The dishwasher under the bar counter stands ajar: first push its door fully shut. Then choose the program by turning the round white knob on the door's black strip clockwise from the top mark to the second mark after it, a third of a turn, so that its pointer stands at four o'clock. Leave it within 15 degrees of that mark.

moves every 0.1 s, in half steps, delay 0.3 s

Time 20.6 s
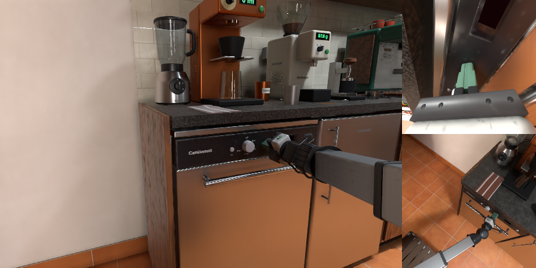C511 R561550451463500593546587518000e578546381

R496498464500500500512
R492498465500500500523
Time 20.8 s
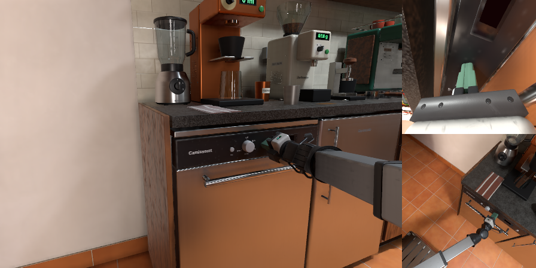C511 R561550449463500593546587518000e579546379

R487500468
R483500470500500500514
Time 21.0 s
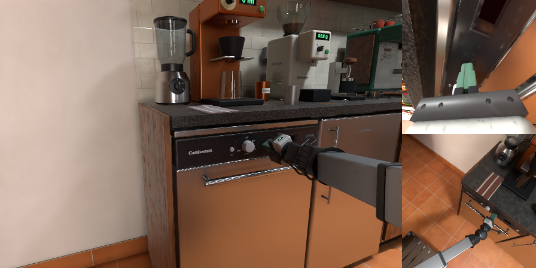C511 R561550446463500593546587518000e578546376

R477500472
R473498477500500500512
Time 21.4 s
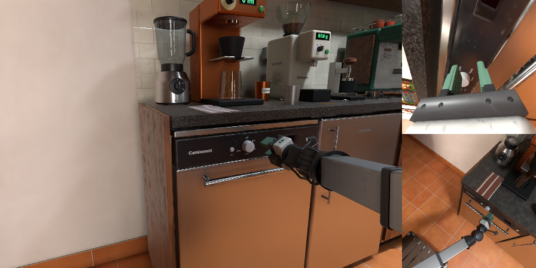C511 R558551438463500593546587518035e576546369

R469500492
R472498497
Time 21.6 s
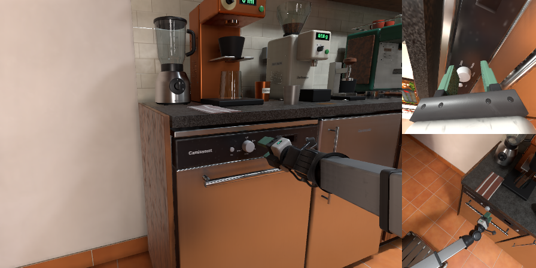C511 R555550437463500593546587518047e573546367

R474498500
R478498502
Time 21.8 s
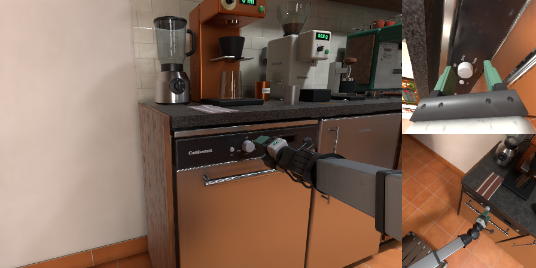C511 R551551436463500593546587518058e570546366

R483500504
R491500504
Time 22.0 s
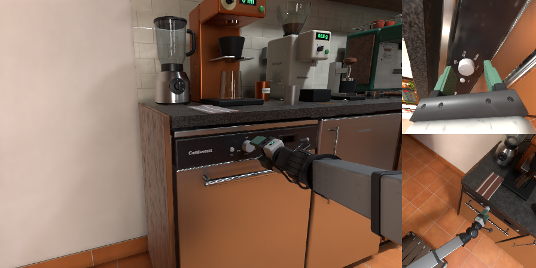C511 R549551435463500593546587518058e568546366

R493498504
hold
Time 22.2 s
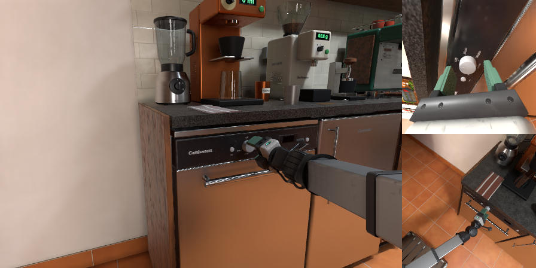C511 R547551436463500593546587518058e566546367

R497498502
hold
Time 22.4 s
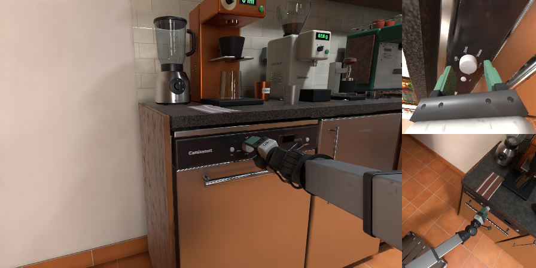C511 R546551436463500593546587518058e565546367

hold
hold
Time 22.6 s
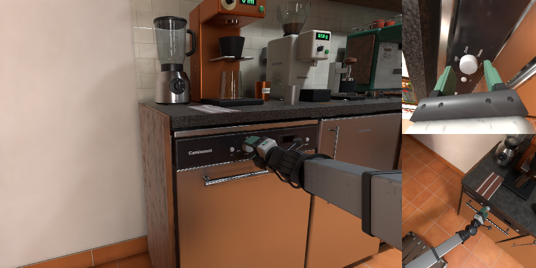C511 R546551436463500593546587518058e565546367

hold
hold
hold
R500496500
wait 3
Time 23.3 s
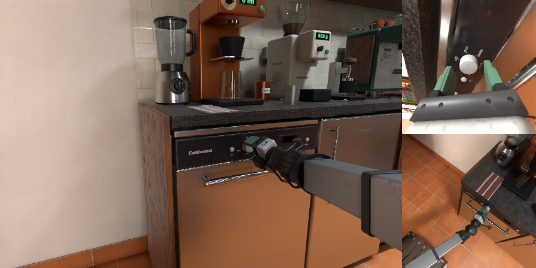C511 R546551436463500593546587518058e565546367

R498498501
R496498505
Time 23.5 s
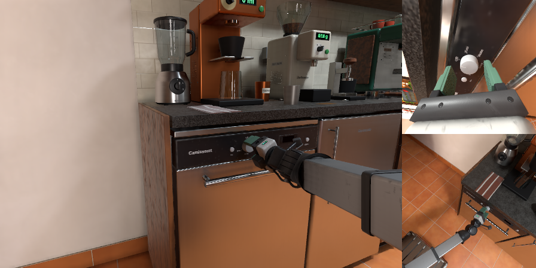C511 R546550436463500593546587518058e565546367

R494498509
R494498513
R493498514
R491498515
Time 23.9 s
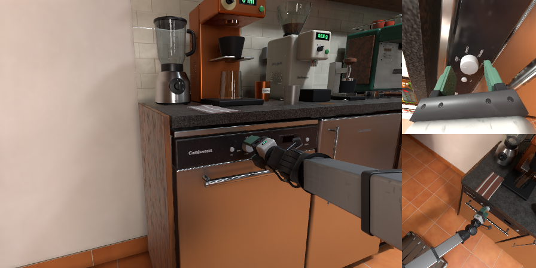C511 R545550437463500593546587518058e564546368

R493498514
R494498513
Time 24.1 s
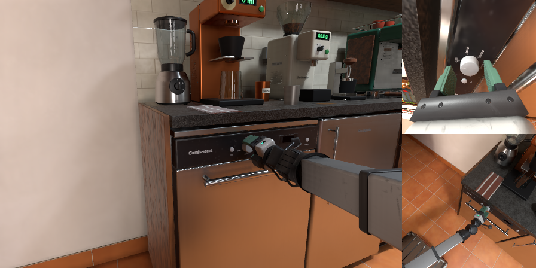C511 R545550438463500593546587518058e564546370

R495498510
hold
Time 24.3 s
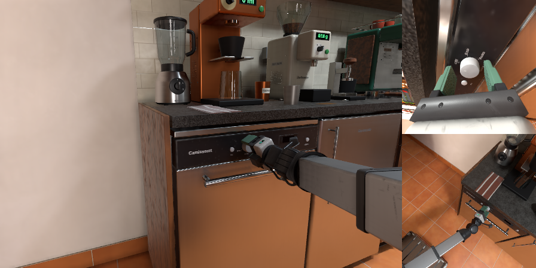C511 R544550440463500593546587518058e563546371

hold
R500500500500500500493
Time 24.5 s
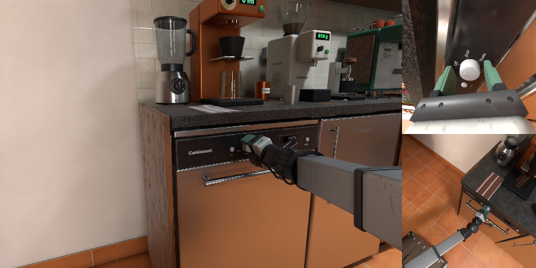C511 R543550441463500593546587518058e563546372

hold
hold
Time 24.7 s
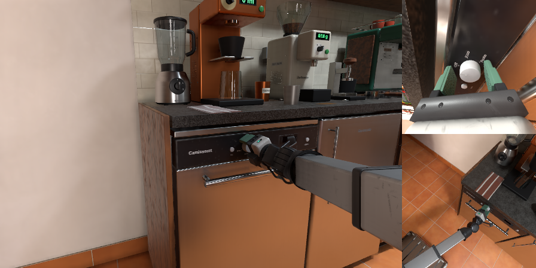C511 R543550442463500593546587518058e563546373

R498498501
R498498501500500500493
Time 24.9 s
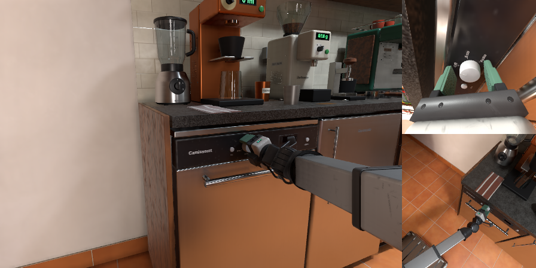C511 R543550442463500593546587518058e563546373

hold
R500498500500500500493
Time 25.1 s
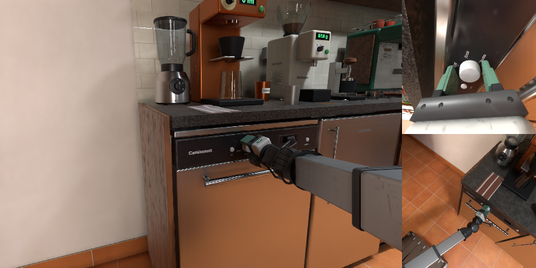C511 R543550442463500593546587518051e563546373

hold
R499494498502500499493
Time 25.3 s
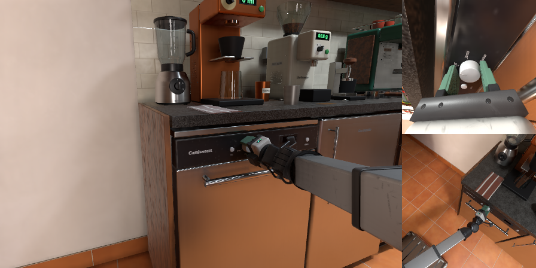C511 R543550442463500593546587518044e563546373

hold
hold
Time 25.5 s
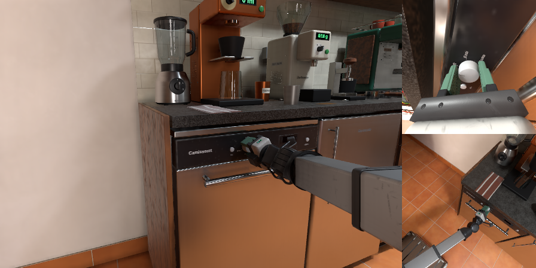C511 R543551442463500593546587518039e563546373

R499494498500498500504
hold
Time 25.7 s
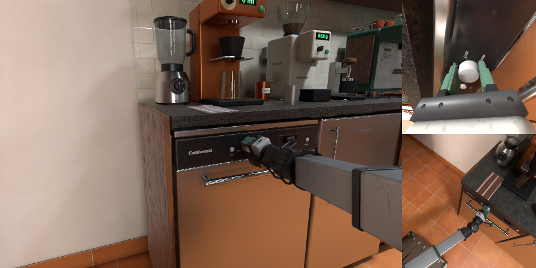C511 R543551442464500593546587518039e563546373

hold
hold
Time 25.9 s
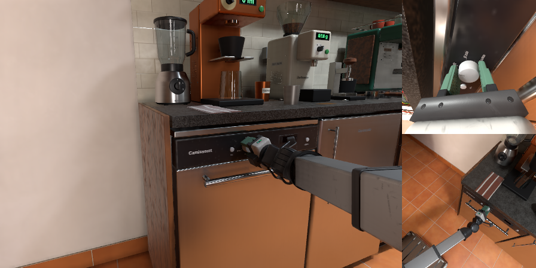C511 R543551442463501593546587518039e563546373

hold
hold
